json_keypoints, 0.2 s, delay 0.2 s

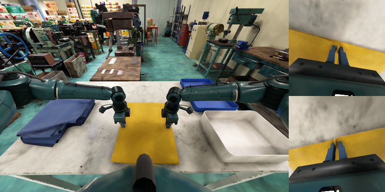R 429 -134 19, -7 0 -100, -100 0 7, 12. L 434 119 20, -7 0 -100, 100 0 -7, 12. Base. Head 0 40. Camera 114 0 499, 77 0 -64, 0 -100 0
{"right": {"points": [437.9, -134.4, 138.6, 445.4, -134.2, 17.8, 413.6, -134.1, 20.0]}, "left": {"points": [442.2, 118.9, 140.1, 449.9, 118.6, 19.3, 417.9, 118.7, 21.5]}, "base": [0.0, 0.0, 0.000], "head": [-0.001, 0.697]}

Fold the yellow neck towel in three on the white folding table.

{"right": {"points": [435.4, -134.4, 137.7, 440.9, -134.2, 17.1, 413.3, -134.1, 19.0]}, "left": {"points": [439.3, 118.9, 140.4, 445.1, 118.6, 19.7, 416.8, 118.6, 21.7]}, "base": [-0.1, 0.0, 0.000], "head": [0.001, 0.697]}
